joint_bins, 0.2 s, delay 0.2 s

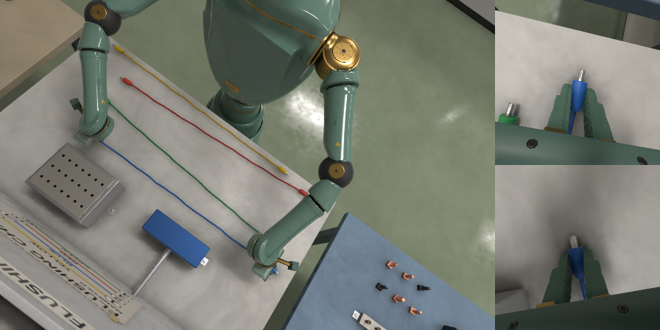R joints 81 24 -105 61 -142 99 -76, 561 -286 876, 1 -43 -90, -100 -1 -1, 15. L joints 81 40 -106 53 -135 85 -91, 558 481 876, 0 44 -90, 100 0 0, 15. Torso joints 382. Base. Camera 723 237 1921, -37 -3 -93, -56 80 20

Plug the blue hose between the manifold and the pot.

140 134 123 154 126 125 113 0 142 141 122 167 118 127 118 0 128 128 128 128
